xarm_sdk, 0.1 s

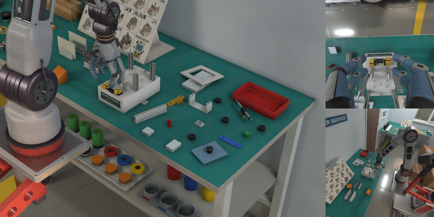R 639 34 127, 0 0 -100, 2 100 0, 59, tips 18 -38 147, 18 37 147, -18 38 147, -18 -38 147. Base. Camera -389 -1053 1100, 62 51 -59, 64 -76 2
arm.set_servo_cartesian([639.0, 33.9, 127.3, 179.8, 0.0, 178.7])
arm.set_gripper_position(400)
arm.move_thumb(18.4, -37.9, 146.7)
arm.move_index(18.4, 37.5, 146.7)
arm.move_middle(-18.4, 37.6, 146.9)
arm.move_ring(-18.4, -37.7, 146.7)
base.move(0.0, 0.0, 0.0)

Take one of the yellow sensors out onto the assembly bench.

arm.set_servo_cartesian([638.8, 32.4, 126.3, 179.8, 0.2, 178.9])
arm.set_gripper_position(386)
arm.move_thumb(18.4, -36.4, 146.7)
arm.move_index(18.4, 36.0, 146.7)
arm.move_middle(-18.4, 36.1, 146.9)
arm.move_ring(-18.4, -36.2, 146.7)
base.move(0.0, 0.2, 0.0)
